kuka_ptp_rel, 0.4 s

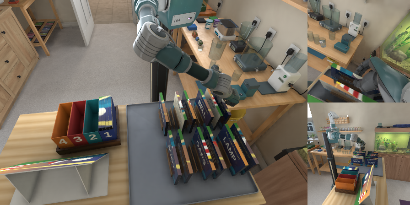R joints 87 22 -119 87 -54 30 148, 485 79 139, -25 6 -97, 26 97 -1, 11, tips 15 33 125, 23 60 125, 6 60 126, -10 40 66, -22 40 60. Torso joints 848. Base. Camera 844 -474 757, -60 27 -76, 40 92 1

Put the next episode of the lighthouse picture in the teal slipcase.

PTP_REL {A1 1.89, A2 0.42, A3 0.00, A4 1.33, A5 0.32, A6 0.55, A7 1.12}
GRIP(0.0)
SET_thumb({thumb_x 2.1, thumb_y 17.1, thumb_z -7.4})
SET_index({index_x -0.9, index_y -6.4, index_z -3.2})
SET_middle({middle_x 0.0, middle_y -6.9, middle_z -3.9})
SET_ring({ring_x 0.0, ring_y 0.1, ring_z -2.9})
SET_little({little_x 0.5, little_y -0.1, little_z -2.7})
